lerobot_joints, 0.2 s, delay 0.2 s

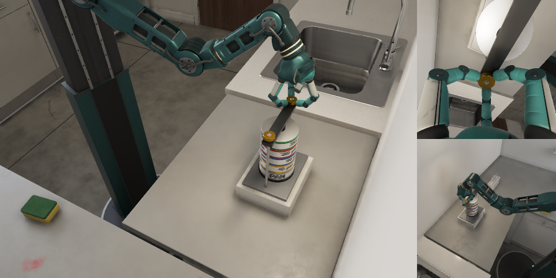R joints -29 51 78 -11 -90 -168, 599 261 270, 0 0 -100, -98 -22 0, 27, tips 0 -21 136, 19 11 136, -19 11 136. Torso joints 817. Base. Camera 1064 -404 932, -56 43 -71, 66 74 -7
{"j1.pos": -28.8, "j2.pos": 50.9, "j3.pos": 78.1, "j4.pos": -10.5, "j5.pos": -90.2, "j6.pos": -167.6, "grip.pos": 18, "thumb_x.pos": 0.0, "thumb_y.pos": -21.3, "thumb_z.pos": 136.5, "index_x.pos": 19.0, "index_y.pos": 11.0, "index_z.pos": 136.0, "middle_x.pos": -19.1, "middle_y.pos": 11.0, "middle_z.pos": 136.4, "t1.pos": 816.7, "forward.pos": 0.0, "left.pos": 0.0, "turn_left.pos": 0.0}

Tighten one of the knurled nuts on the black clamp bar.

{"j1.pos": -33.2, "j2.pos": 57.1, "j3.pos": 64.3, "j4.pos": -36.7, "j5.pos": -100.3, "j6.pos": -127.2, "grip.pos": 6, "thumb_x.pos": 0.0, "thumb_y.pos": -8.4, "thumb_z.pos": 127.8, "index_x.pos": 0.9, "index_y.pos": 0.9, "index_z.pos": 122.6, "middle_x.pos": -1.3, "middle_y.pos": 0.6, "middle_z.pos": 122.7, "t1.pos": 816.7, "forward.pos": 0.0, "left.pos": 0.0, "turn_left.pos": 0.0}
